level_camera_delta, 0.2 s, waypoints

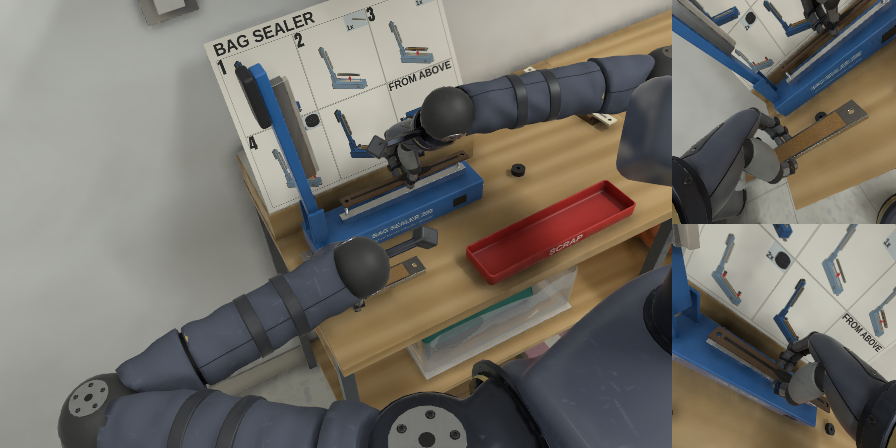R 31 707 728, 0 100 0, -42 0 91, 18, tips 15 30 124, 24 63 125, 6 62 125, -10 42 56, -22 42 51. L -72 738 513, 0 100 0, 42 0 -91, 27, tips 15 -24 124, 24 -66 125, 6 -67 125, -10 -43 58, -21 -42 52. Base. Camera 810, -9 74 66, 99 12 0

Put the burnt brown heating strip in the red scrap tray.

R532492489500499499485t500510498i499495499m500495498r500500500l501499500 L501499500500500500485t501493499i499504499m500503499r500500500l500501500 B500500500
